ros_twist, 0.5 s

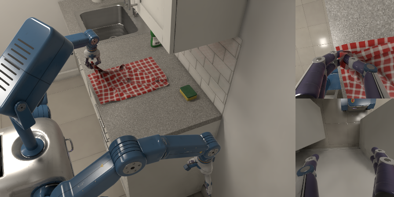R 659 -225 1014, 0 0 -100, 0 100 0, 126, tips 0 -75 146, 12 74 147, -12 74 147. L 430 697 993, -7 20 -98, 97 -20 -11, 0, tips 0 5 142, 12 -7 145, -12 -7 145. Camera 253 -686 2095, 25 65 -72, 93 -38 -2

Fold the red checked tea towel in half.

right_twist: {linear: {x: 0.000, y: 0.000, z: 0.000}, angular: {x: 0.00, y: 0.00, z: 0.00}}
right_gripper: {position: 0.126}
right_thumb: {thumb_x: 0.000, thumb_y: 0.000, thumb_z: 0.000}
right_index: {index_x: 0.000, index_y: 0.000, index_z: 0.000}
right_middle: {middle_x: 0.000, middle_y: 0.000, middle_z: 0.000}
left_twist: {linear: {x: -0.007, y: 0.002, z: -0.044}, angular: {x: -0.05, y: -0.03, z: 0.13}}
left_gripper: {position: 0.000}
left_thumb: {thumb_x: 0.000, thumb_y: 0.000, thumb_z: 0.000}
left_index: {index_x: 0.000, index_y: 0.000, index_z: 0.000}
left_middle: {middle_x: 0.000, middle_y: 0.000, middle_z: 0.000}
